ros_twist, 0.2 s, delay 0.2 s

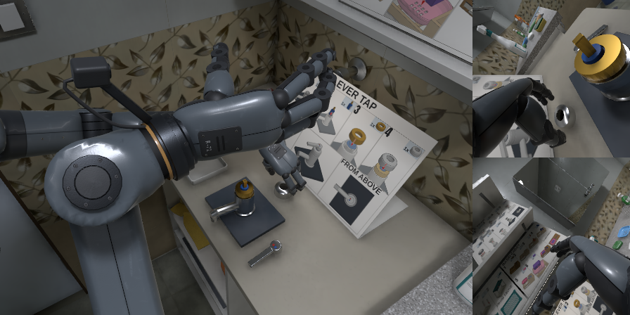R 536 76 579, 57 82 7, 82 -57 2, 96, tips 17 -13 122, 29 106 123, 6 107 125, -18 107 121. L 695 321 53, 27 14 -95, -46 89 0, 68, tips 17 -4 123, 27 -89 125, 6 -89 124, -13 -40 66. Camera 409 -247 780, 18 67 -72, 96 -26 0

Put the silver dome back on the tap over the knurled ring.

right_twist: {linear: {x: 0.000, y: 0.000, z: 0.000}, angular: {x: 0.00, y: 0.00, z: 0.00}}
right_gripper: {position: 0.096}
right_thumb: {thumb_x: 0.000, thumb_y: 0.000, thumb_z: 0.000}
right_index: {index_x: 0.000, index_y: 0.000, index_z: 0.000}
right_middle: {middle_x: 0.000, middle_y: 0.000, middle_z: 0.000}
right_ring: {ring_x: 0.000, ring_y: 0.000, ring_z: 0.000}
left_twist: {linear: {x: -0.003, y: -0.002, z: -0.079}, angular: {x: 0.00, y: 0.00, z: 0.00}}
left_gripper: {position: 0.056}
left_thumb: {thumb_x: 0.000, thumb_y: -0.017, thumb_z: 0.000}
left_index: {index_x: 0.001, index_y: 0.010, index_z: 0.000}
left_middle: {middle_x: 0.000, middle_y: 0.013, middle_z: 0.000}
left_ring: {ring_x: 0.000, ring_y: 0.000, ring_z: 0.000}
